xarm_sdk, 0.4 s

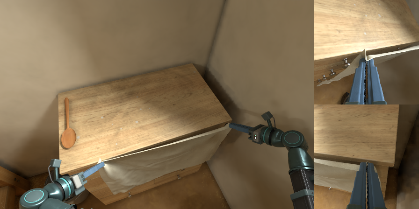R 599 134 929, 34 74 -58, 81 -54 -22, 2. L 194 554 928, 80 -14 -58, 33 -70 63, 3. Camera 68 258 1624, 56 26 -79, 44 -90 1
right.set_servo_cartesian([598.8, 133.7, 928.8, -159.3, -51.5, 39.6])
right.set_gripper_position(22)
left.set_servo_cartesian([193.7, 554.0, 928.5, 132.8, -31.2, 54.5])
left.set_gripper_position(27)

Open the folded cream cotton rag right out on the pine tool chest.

right.set_servo_cartesian([609.6, 143.4, 931.7, -159.9, -52.9, 39.6])
right.set_gripper_position(0)
left.set_servo_cartesian([202.2, 564.4, 931.3, 133.0, -33.7, 55.3])
left.set_gripper_position(43)
